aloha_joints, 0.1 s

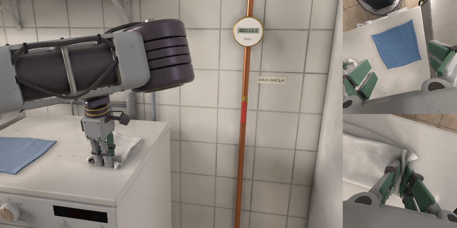R joints 99 55 -115 103 85 -67 -39, 580 -272 872, 12 -1 -99, -99 3 -12, 12. L joints 105 36 -89 99 103 -98 64, 538 93 1115, 0 0 -100, 0 100 0, 112. Torso joints 334. Camera -246 -675 1321, 92 22 -33, 23 -97 -1
[1.832, 0.624, -1.549, 1.727, 1.806, -1.708, 1.122, 1.00, 1.728, 0.955, -2.009, 1.804, 1.482, -1.174, -0.679, 0.10, 0.334]

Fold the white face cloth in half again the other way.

[1.831, 0.623, -1.549, 1.726, 1.806, -1.708, 1.122, 1.00, 1.721, 0.954, -2.009, 1.796, 1.490, -1.170, -0.688, 0.08, 0.333]
